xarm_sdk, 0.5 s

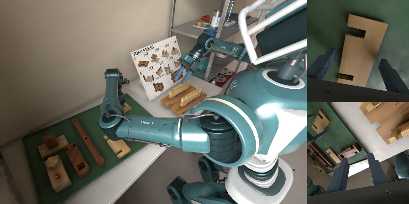R 400 -4 1021, 9 53 -84, -39 -76 -52, 34. L 570 270 847, 0 1 -100, -100 -4 0, 82. Base. Camera -54 525 1448, 59 -48 -64, -61 -79 3
right.set_servo_cartesian([399.8, -3.6, 1021.1, -148.1, 8.0, -22.6])
right.set_gripper_position(266)
left.set_servo_cartesian([570.0, 270.2, 847.3, -179.9, 0.3, -87.9])
left.set_gripper_position(633)
base.move(0.0, 0.0, 0.0)

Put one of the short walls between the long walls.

right.set_servo_cartesian([404.4, 21.0, 1045.0, -138.6, 3.3, -2.8])
left.set_servo_cartesian([569.6, 269.4, 839.5, -179.8, 0.3, -87.9])
base.move(-0.2, 0.1, 0.0)
